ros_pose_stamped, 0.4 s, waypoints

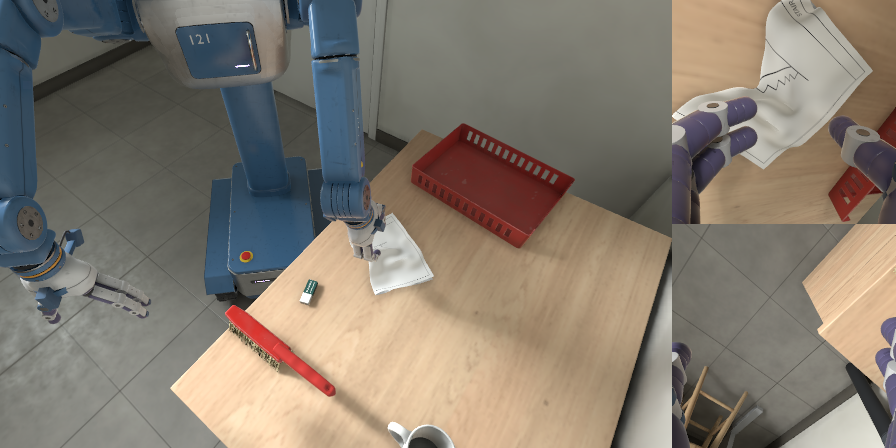R 670 -225 199, 2 0 -100, 0 100 0, 126, tips 0 -75 146, 12 74 147, -12 74 147. L 524 290 102, -23 32 -92, -82 45 36, 50, tips 0 40 146, 12 -26 147, -12 -27 147. Camera 997 153 799, -60 6 -80, 13 99 -2
right_pose: {position: {x: 0.6704, y: -0.2251, z: 0.1986}, orientation: {x: 0.000, y: 1.000, z: 0.000, w: 0.012}}
right_gripper: {position: 0.1261}
right_thumb: {thumb_x: 0.0000, thumb_y: -0.0749, thumb_z: 0.1456}
right_index: {index_x: 0.0115, index_y: 0.0736, index_z: 0.1467}
right_middle: {middle_x: -0.0115, middle_y: 0.0736, middle_z: 0.1467}
left_pose: {position: {x: 0.5244, y: 0.2903, z: 0.1025}, orientation: {x: 0.484, y: -0.851, z: -0.200, w: 0.023}}
left_gripper: {position: 0.0496}
left_thumb: {thumb_x: 0.0000, thumb_y: 0.0402, thumb_z: 0.1460}
left_index: {index_x: 0.0115, index_y: -0.0264, index_z: 0.1467}
left_middle: {middle_x: -0.0115, middle_y: -0.0265, middle_z: 0.1468}

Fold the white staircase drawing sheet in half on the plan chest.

right_pose: {position: {x: 0.6705, y: -0.2250, z: 0.1985}, orientation: {x: 0.000, y: 1.000, z: 0.001, w: 0.012}}
left_pose: {position: {x: 0.5260, y: 0.2778, z: 0.1011}, orientation: {x: 0.353, y: -0.898, z: -0.260, w: 0.033}}
left_gripper: {position: 0.0319}
left_thumb: {thumb_x: 0.0000, thumb_y: 0.0257, thumb_z: 0.1436}
left_index: {index_x: 0.0115, index_y: -0.0185, index_z: 0.1452}
left_middle: {middle_x: -0.0115, middle_y: -0.0184, middle_z: 0.1448}
